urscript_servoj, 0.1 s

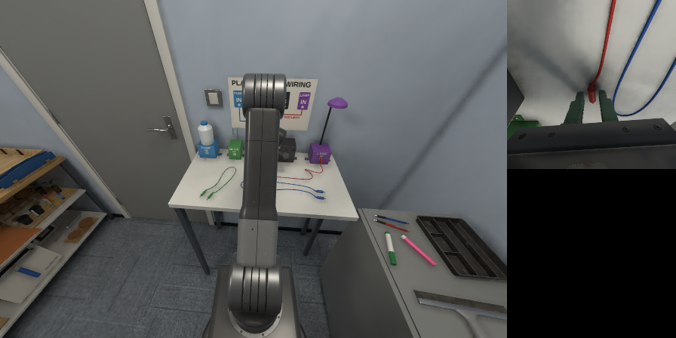R joints 3 47 74 24 63 -110, 601 -7 900, -2 36 -93, -100 -9 -1, 24. Torso joints 455. Base. Head 1 41. Camera -83 2 1506, 76 2 -65, 2 -100 0
servoj([0.0510, 0.8263, 1.2964, 0.4142, 1.1001, -1.9156])
rq_move(200)
set_torso([0.455])
set_base([0.000, 0.000, 0.0000])
set_head([0.0200, 0.7073])

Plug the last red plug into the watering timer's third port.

servoj([0.0512, 0.8353, 1.2971, 0.4156, 1.0934, -1.9193])
set_base([0.000, 0.000, 0.0003])
